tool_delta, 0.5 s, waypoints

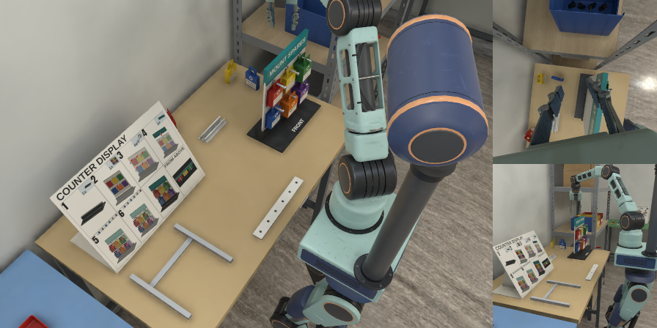R 122 853 1254, 9 95 30, 98 -3 -20, 56. Base. Camera 2018, 0 79 62, 100 0 0

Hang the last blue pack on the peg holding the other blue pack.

R479397667480516553500 B500500500
